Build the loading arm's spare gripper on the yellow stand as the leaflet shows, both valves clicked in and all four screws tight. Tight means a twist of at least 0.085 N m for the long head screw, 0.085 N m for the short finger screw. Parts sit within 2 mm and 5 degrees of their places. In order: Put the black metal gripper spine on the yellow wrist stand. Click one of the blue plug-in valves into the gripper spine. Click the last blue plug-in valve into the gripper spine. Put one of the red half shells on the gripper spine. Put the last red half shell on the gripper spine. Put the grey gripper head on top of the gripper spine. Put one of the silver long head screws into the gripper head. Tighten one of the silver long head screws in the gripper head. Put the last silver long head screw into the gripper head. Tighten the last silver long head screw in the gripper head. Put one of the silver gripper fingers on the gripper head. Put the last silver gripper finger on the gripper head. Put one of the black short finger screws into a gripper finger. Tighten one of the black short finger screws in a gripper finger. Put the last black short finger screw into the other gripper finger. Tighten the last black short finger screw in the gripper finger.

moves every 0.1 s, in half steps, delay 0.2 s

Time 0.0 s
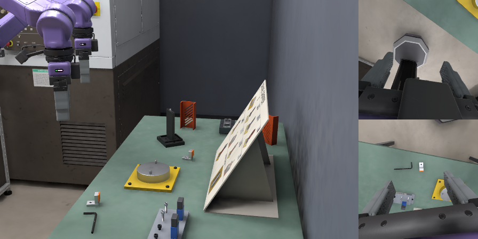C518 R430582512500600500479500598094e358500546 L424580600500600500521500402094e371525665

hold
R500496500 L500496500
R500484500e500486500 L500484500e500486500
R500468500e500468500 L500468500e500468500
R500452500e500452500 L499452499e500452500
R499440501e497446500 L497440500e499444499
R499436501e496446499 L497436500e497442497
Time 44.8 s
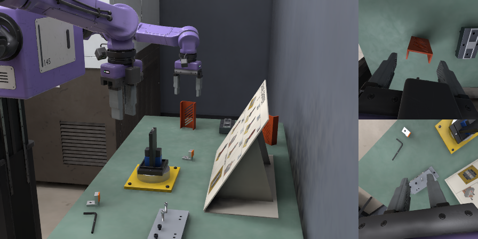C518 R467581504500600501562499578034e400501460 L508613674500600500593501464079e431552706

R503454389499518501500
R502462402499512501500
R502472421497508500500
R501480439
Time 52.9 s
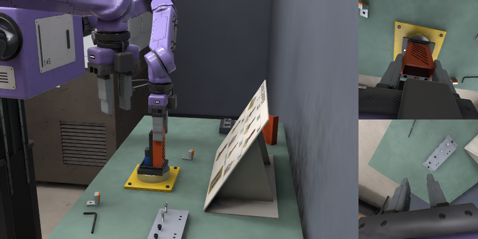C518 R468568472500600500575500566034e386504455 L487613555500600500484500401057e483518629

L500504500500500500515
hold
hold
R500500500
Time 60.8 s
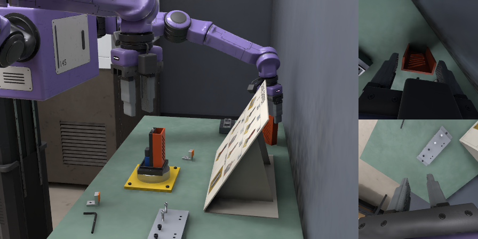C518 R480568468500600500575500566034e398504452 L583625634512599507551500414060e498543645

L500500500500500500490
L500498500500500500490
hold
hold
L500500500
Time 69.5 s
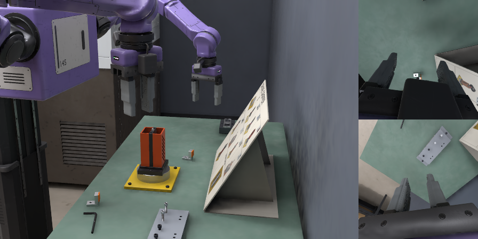C518 R480568468500600500575500566034e398504452 L526609632502600502585500447080e472520687

L570554607499460501500
L566560603500468500500
L558566588500476500500
L544568570500486497500
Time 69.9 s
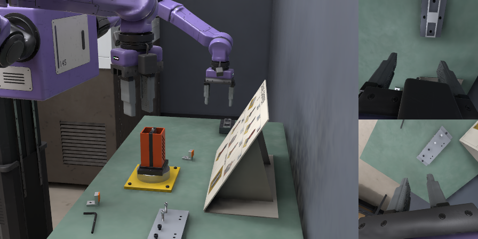C518 R480568468500600500575500566034e398504452 L539617651499600500597501474080e473525688

L528564544500492497500
L514556523
L506536508
hold
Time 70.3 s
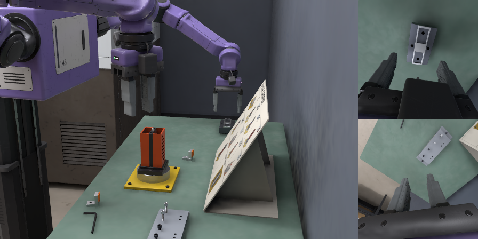C518 R481568468500600500575500566034e398504452 L547628664499600500599501485080e478530684

hold
hold
hold
L497516503
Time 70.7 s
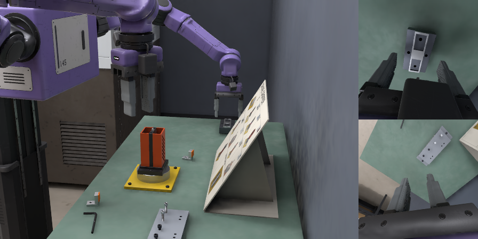C518 R480568468500600500575500566034e398504452 L548633665500600500599500485080e479532683

L497534506501500501500
L497548506
L499552504
L499546501
L499536501
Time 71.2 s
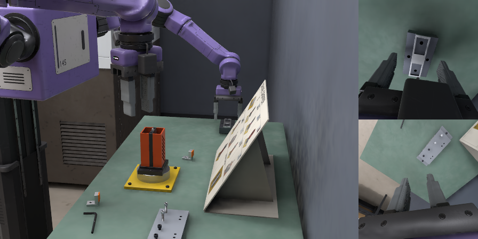C518 R480568468500600500575500566034e398504452 L548637666500600500599500485080e481534682

L499520499
L500510500
L500502500
hold
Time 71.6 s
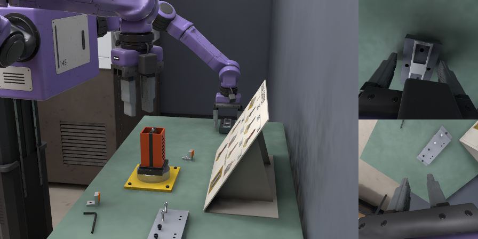C518 R480568468500600500575500566034e398504452 L548644666499600500599501485080e483538680

hold
L500500500500500500460
L500500500500500500460
L500500500500500500460
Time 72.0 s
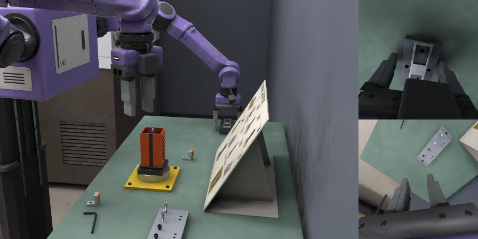C518 R480568468500600500575500566034e398504452 L548644666500600500599500485079e483538679

L500500500500500500490
L500500500500500500490
L500500500500500500490
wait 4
L499472499
L495444493
L484414472500496500500
L468402446500490500500
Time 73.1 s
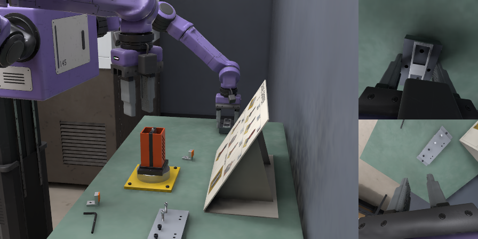C518 R480568468500600500575500566034e398504452 L547644666499600500599501485057e482538680

L454404420500482500500
L446414405500476500500
L441426398499468501500
L437432394499460501500
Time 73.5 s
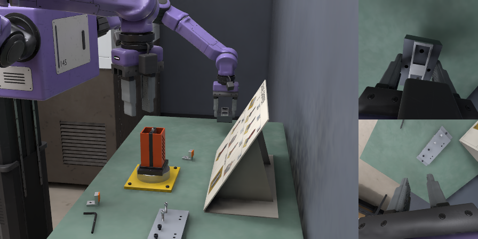C518 R480568468500600500575500566034e399504452 L543629659500600500600500490057e477530685

L435438393499454501500
L434440389500450500500
L434444389500444500500
L432446387500442500500
